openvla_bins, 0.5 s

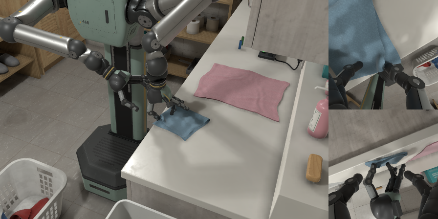R -88 -43 1332, 78 62 12, 49 -72 50, 82, tips 0 -51 145, 23 103 129, 0 49 146, -23 103 129. L -14 24 1313, 5 76 65, -91 31 -28, 41, tips 0 12 145, 23 -104 128, 0 -47 146, -23 -104 127. Camera 1759, 3 -78 -62

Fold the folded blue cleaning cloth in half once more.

128 128 128 128 128 128 166 128 128 128 128 128 128 128 128 128 128 128 128 128 128 128 128 128 128 43 128 119 124 128 128 128 128 137 128 128 128 128
